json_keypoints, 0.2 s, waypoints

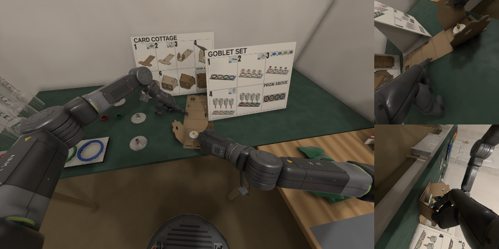R 456 -62 59, 88 0 -47, 1 100 0, 0, tips 15 38 123, 22 52 125, 2 48 122, -10 42 57, -22 41 52. L 618 137 0, -3 15 -99, -18 97 15, 62, tips 16 -18 107, 27 -146 95, 6 -43 74, -10 -40 66, -22 -39 60. Base. Head 3 40. Camera 163 4 473, 64 4 -77, 5 -100 -1
{"right": {"points": [349.9, -61.2, 116.0, 455.5, -71.6, 59.2, 455.7, -51.6, 59.3], "thumb": [14.7, 38.2, 123.4], "index": [22.0, 52.0, 125.4], "middle": [2.4, 48.2, 122.1], "ring": [-10.2, 41.6, 56.9], "little": [-21.6, 41.0, 51.8]}, "left": {"points": [621.8, 118.6, 118.9, 610.9, 176.4, 6.5, 625.9, 96.9, -6.0], "thumb": [15.8, -17.5, 106.7], "index": [27.0, -145.6, 94.6], "middle": [6.2, -43.4, 74.1], "ring": [-9.9, -40.4, 65.9], "little": [-21.6, -39.3, 59.9]}, "base": [0.0, 0.0, 0.000], "head": [0.053, 0.699]}

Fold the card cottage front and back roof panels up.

{"right": {"points": [356.0, -68.1, 115.0, 462.1, -71.6, 58.2, 460.8, -51.6, 58.1], "thumb": [16.7, 64.4, 111.3], "index": [19.0, 36.0, 117.3], "middle": [4.6, 40.9, 117.7], "ring": [-10.5, 41.9, 56.6], "little": [-21.6, 42.0, 50.8]}, "left": {"points": [620.1, 131.1, 118.7, 609.0, 189.1, 6.5, 624.1, 109.6, -6.2], "thumb": [15.7, -17.1, 106.5], "index": [30.0, -146.6, 92.6], "middle": [6.2, -43.4, 74.2], "ring": [-10.0, -40.4, 66.0], "little": [-21.4, -39.3, 59.9]}, "base": [-0.1, 0.2, 0.000]}
